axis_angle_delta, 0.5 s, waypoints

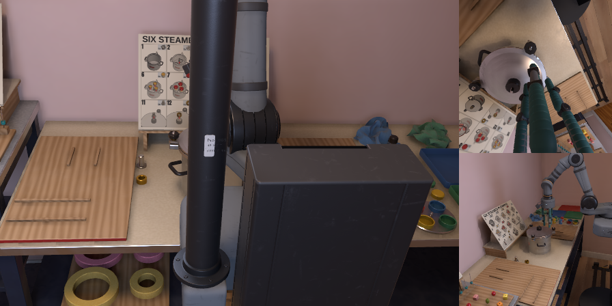R 479 97 231, 0 -1 -100, -99 -10 0, 43. Base. Camera -600 219 864, 83 -12 -54, -11 -99 7

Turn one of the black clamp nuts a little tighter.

position: 4.0 6.0 0.1; rotation: 0.01 0.01 1.00 33.6
base: 0.0 0.0 0.0
